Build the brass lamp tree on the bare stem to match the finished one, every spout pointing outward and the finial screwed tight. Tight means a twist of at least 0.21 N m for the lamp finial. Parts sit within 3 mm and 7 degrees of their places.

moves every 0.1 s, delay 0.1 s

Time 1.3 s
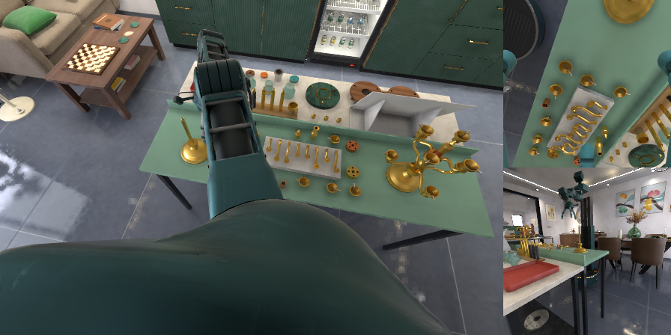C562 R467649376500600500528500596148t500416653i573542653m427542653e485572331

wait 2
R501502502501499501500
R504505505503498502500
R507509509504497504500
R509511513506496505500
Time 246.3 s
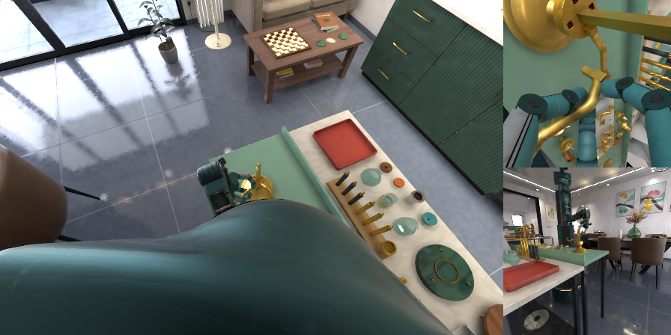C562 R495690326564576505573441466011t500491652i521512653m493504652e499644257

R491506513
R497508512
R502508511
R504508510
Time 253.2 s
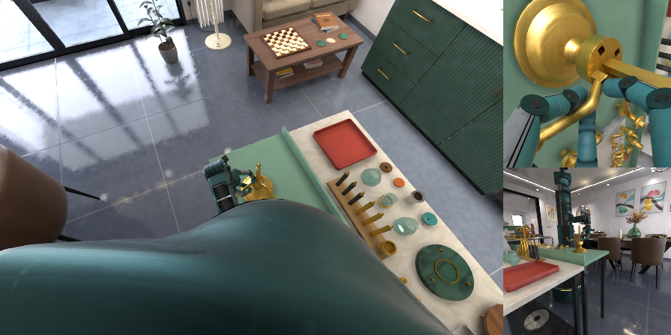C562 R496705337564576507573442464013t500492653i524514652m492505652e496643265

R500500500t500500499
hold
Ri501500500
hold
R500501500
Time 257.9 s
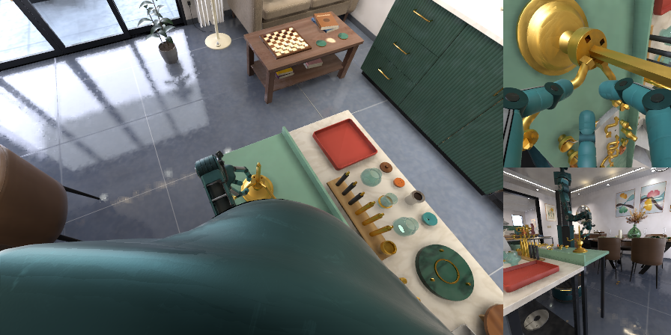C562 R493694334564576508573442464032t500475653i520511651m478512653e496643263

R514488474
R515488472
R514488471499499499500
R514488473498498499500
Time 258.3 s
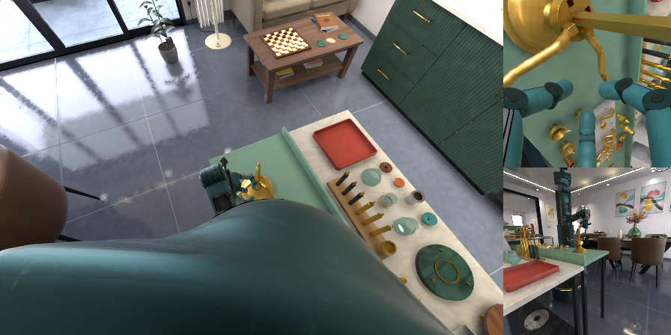C562 R498689324564577508573443464032t500475653i520511651m478512653e501645254

R515491479495494500500
R518496483492490500500
R525502485489488500500
R534508484488487500500
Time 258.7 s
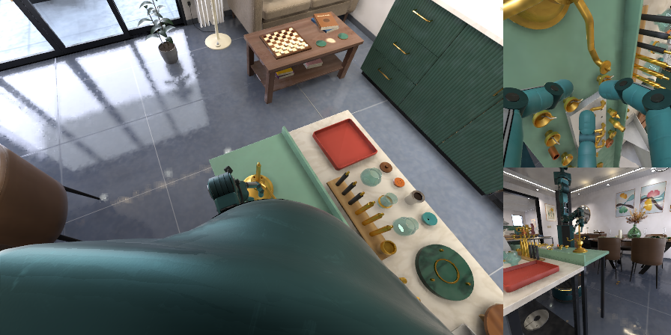C562 R506685314563577509577440477032t500475653i520511651m478512653e504645244

R542513482488488500500
R547515481488489500500
R548517480489491500500
R547518479490492500500
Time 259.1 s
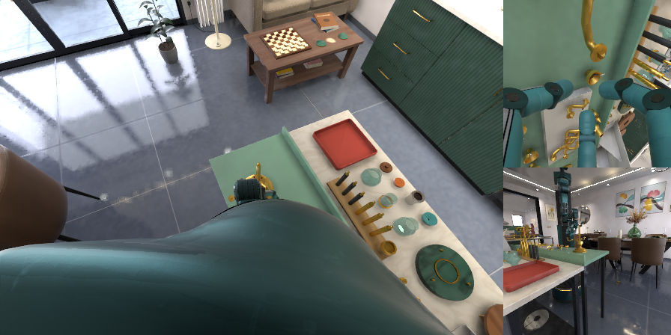C562 R521690307561579506579439498032t500475653i520511651m478512653e503644239

R547518478492493500500
R547517477493493500500
R546517474493492500500
R544516471493492500500
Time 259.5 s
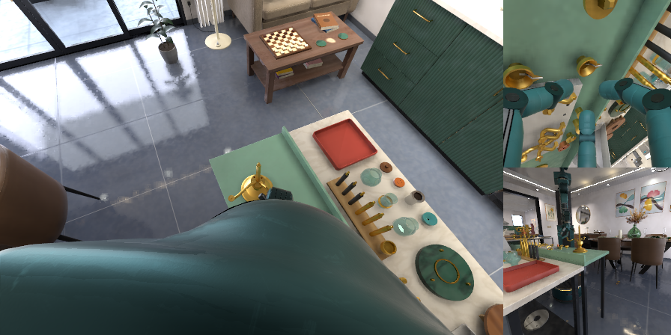C562 R540697298560580503579441513032t500475653i520511651m478512653e499644236

R541515467493491501500
R539513463492490501500
R535510458492489502500
R532507455492488502500
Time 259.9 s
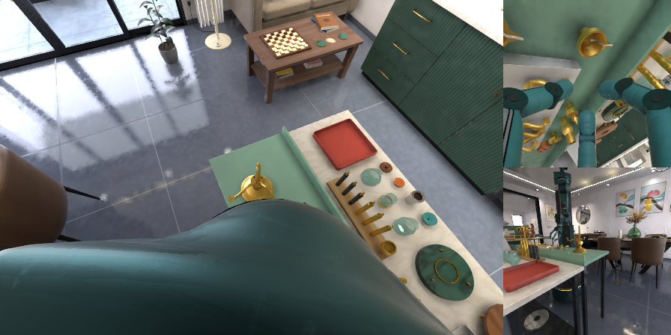C562 R557703285557582503578445529032t500475653i520511651m478512653e494644239

R527505451491487503500
R523502449491487503500
R519500448491486504500
R516498448490485504500
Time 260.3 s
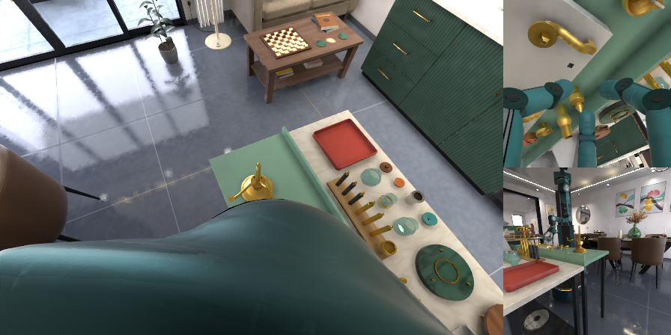C562 R568706265552585504573453549032t500475653i520511651m478512653e492644243

R513497450490484505500
R511496454490484505500
R508496458490484505500
R505497461491484505500
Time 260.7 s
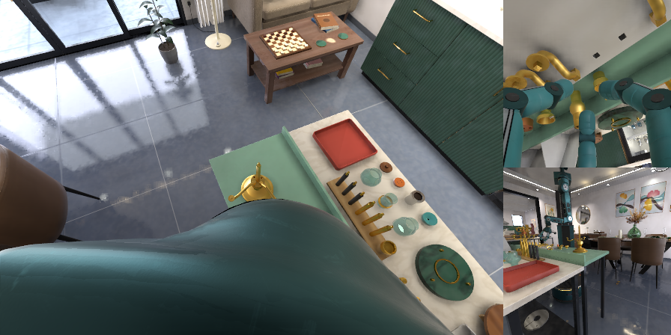C562 R573705245544590505563465569032t500475653i520511651m478512653e493644247

R504497465492484506500
R503497468492484506500
R503498473492483506500
R502499475493483506500
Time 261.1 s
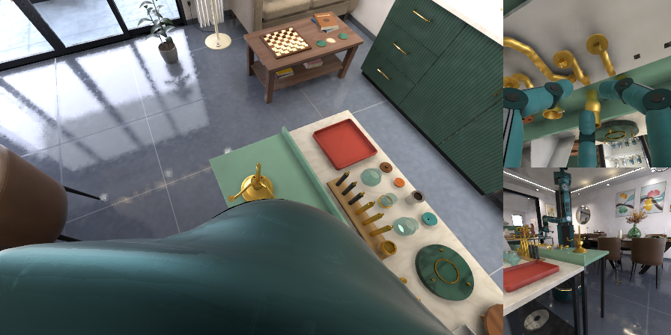C562 R574704229534594505545479587032t500475653i520511651m478512653e497645249

R501500477494483507500
R500502480494483507500
R500503483494483507500
R500504486495483507500
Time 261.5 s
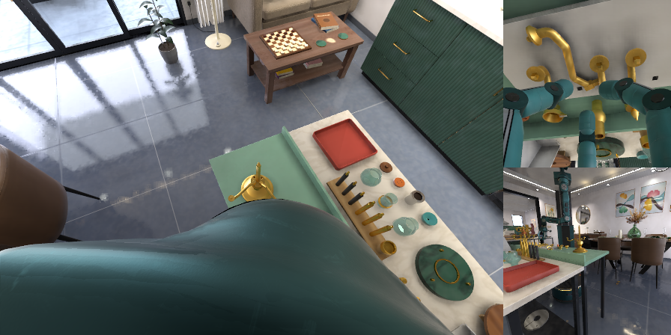C562 R574705221525597505526489596032t500475653i520511651m478512653e500645249

R499505488496483507500
R499506490497483507500
R500507493497484506500
R500508495497484506500
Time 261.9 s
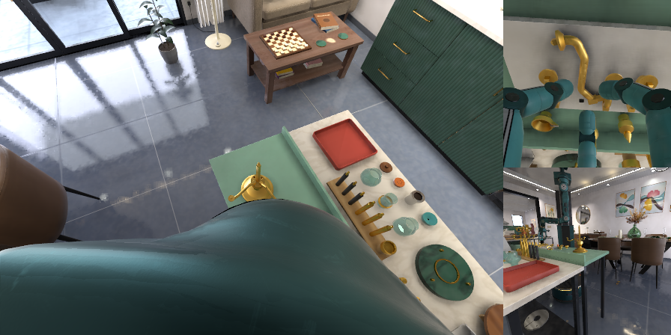C562 R573707216513599504503496600032t500475653i520511651m478512653e503645248

R500507497498486505500
R500506499499488504500
R500506500499491503500
R500508500499494502500
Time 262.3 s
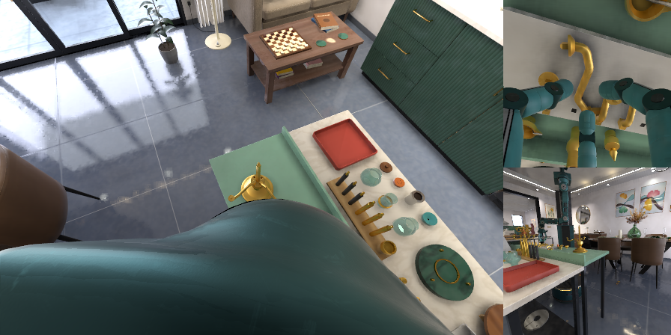C562 R573710214505600503483498598032t500475653i520511651m478512653e504645248

R500510500499497501500
R500510500
R500506500500500500500
R500502500
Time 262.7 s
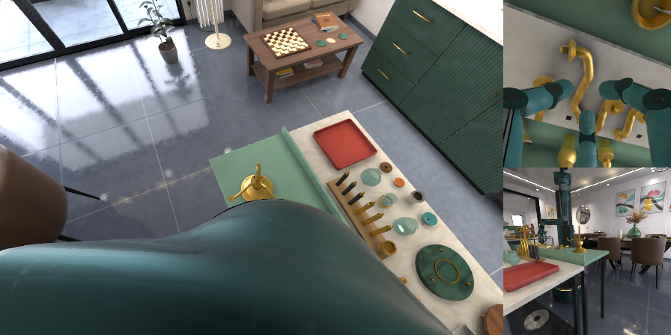C562 R573714214503600502477499597032t500475653i520511651m478512653e505645248

hold
hold
Rt500504500i497498500m495503499
Ri498499501
Ri499500501m495503500
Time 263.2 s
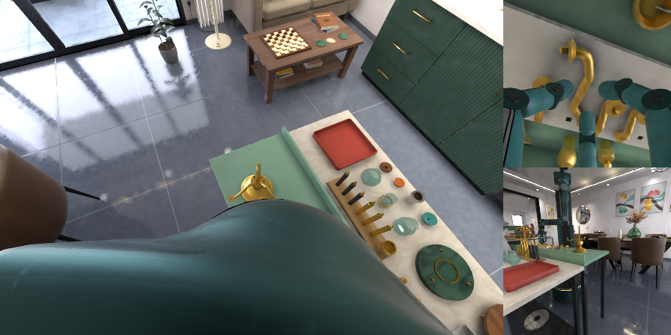C562 R573714214503600502477498597031t500477653i518511652m476514652e505645248

Rm493504501
Rm493504500
Rm494504500
Rm495503500
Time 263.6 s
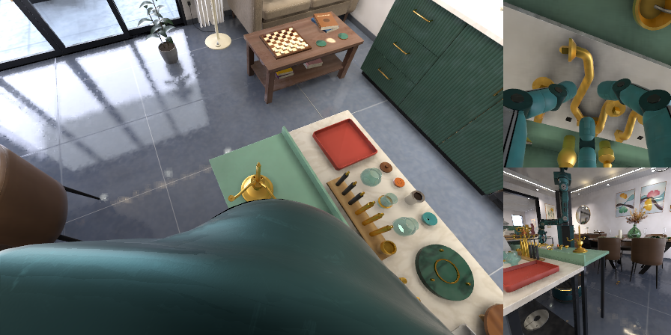C562 R573714214503600502477498597036t500479653i518511652m469518652e505645248

hold
hold
R499503500
R498506500
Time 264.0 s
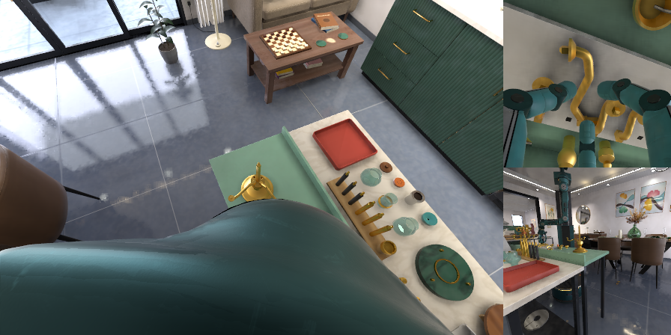C562 R573714214503600502477498597038t500479653i518511652m465520653e505645248

R497508499
R497509499
R497510500
R498509500
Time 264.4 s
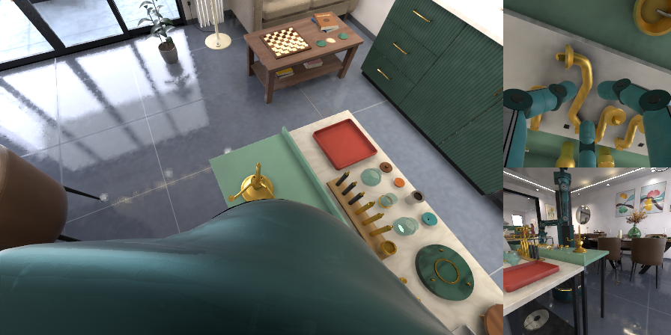C562 R572718214503600502477498597038t500479653i518511652m465520653e505645248

R499508500
R500508500
R500508500
R500507500
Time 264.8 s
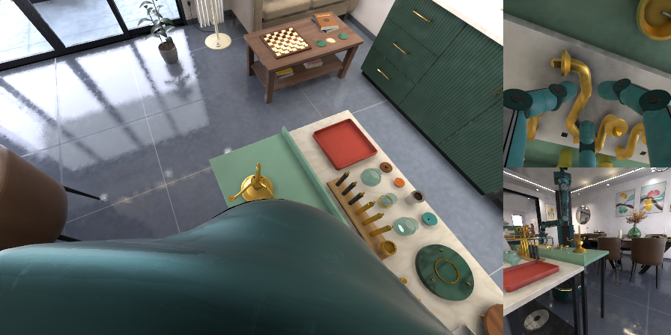C562 R572721214503600502477498597039t500479653i518511652m465520653e505645248

R500506500
R500505500
hold
hold
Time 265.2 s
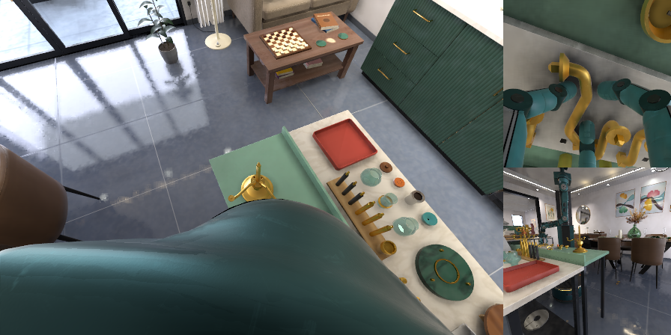C562 R572724214503600502477498597039t500479653i518511652m465520653e506645247

R500500500
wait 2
R500500500500502500500
R500500500500503500500
R500500500500504500500
R500500500500504500500
